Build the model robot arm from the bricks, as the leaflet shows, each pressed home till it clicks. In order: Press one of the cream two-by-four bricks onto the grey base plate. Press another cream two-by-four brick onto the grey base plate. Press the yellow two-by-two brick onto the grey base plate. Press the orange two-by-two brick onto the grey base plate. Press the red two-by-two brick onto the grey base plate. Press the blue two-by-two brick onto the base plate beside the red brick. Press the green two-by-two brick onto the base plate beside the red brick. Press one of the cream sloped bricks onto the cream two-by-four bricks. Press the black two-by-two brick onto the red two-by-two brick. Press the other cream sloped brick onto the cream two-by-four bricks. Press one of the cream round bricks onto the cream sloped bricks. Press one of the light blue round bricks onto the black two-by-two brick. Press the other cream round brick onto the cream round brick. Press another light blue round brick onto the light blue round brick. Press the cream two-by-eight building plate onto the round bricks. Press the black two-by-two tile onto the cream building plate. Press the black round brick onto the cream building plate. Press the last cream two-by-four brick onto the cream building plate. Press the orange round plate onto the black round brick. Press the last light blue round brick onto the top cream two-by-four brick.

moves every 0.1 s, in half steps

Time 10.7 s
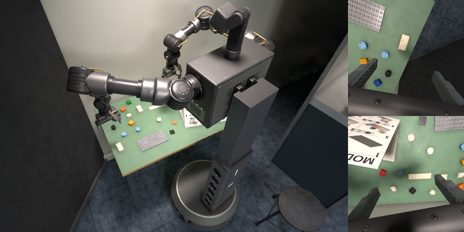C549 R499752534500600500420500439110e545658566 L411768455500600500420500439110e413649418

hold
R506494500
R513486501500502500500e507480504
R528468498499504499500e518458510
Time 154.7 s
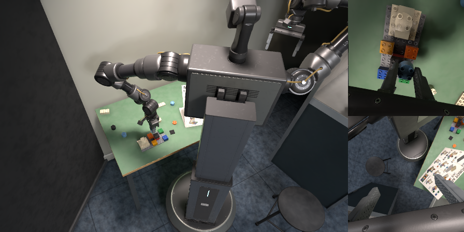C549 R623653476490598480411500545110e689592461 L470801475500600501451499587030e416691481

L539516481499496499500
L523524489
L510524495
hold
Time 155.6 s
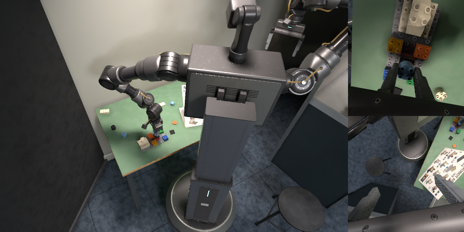C549 R623653476490598481411500545110e689592461 L475807473500600500450500586030e420698482

hold
L500504500
L501502499
L503502497
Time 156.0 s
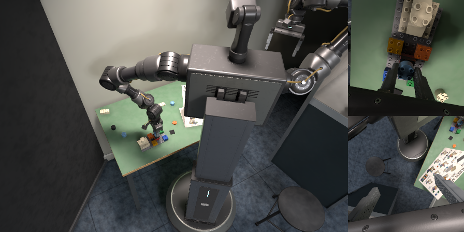C549 R622653476490598481411500545110e689592461 L475808473500600500450500586030e421698482

L500500497
L499500499
L499500501
L500502506
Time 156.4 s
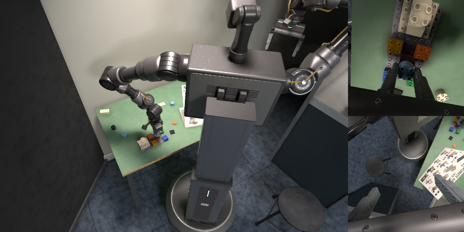C549 R623653476490598481411500545110e689592461 L475808473500600500450500586030e421698481

L497502506
hold
L499502499
L501504499
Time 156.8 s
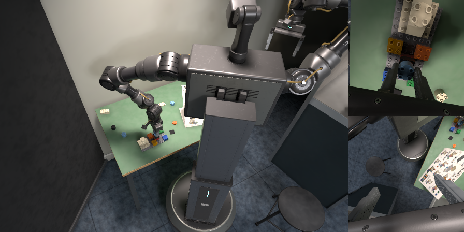C549 R623653476490598481411500545110e689592461 L474808473500600500450500586030e421698481

L501510499
L501514499
L501516499
hold
hold
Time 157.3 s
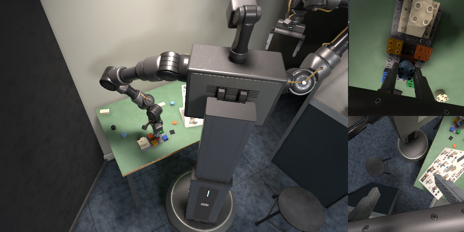C549 R623653476490598481411500545110e689592461 L474808473500600500450500586030e421699481

L501514499
hold
hold
L500508500
L500504500500500500518
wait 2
